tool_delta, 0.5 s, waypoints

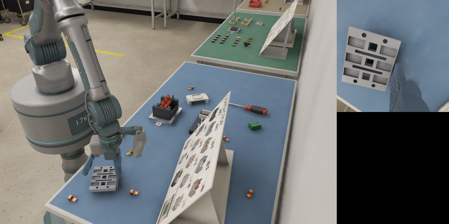R -186 675 623, 1 100 -1, 100 -1 4, 90. Base. Camera 732, -1 57 82, 100 2 0

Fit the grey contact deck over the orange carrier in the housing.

R502501530501500500500 B500500500
